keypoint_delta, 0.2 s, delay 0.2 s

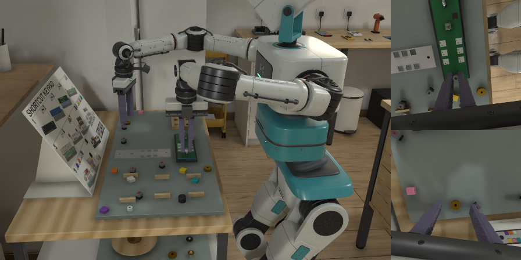R -260 608 1432, 0 100 1, -18 0 -98, 66. L -23 593 1142, 0 100 0, 100 0 8, 12. Base. Camera 653, 0 42 91, 100 -1 0

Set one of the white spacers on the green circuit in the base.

L500508500496499500504499500
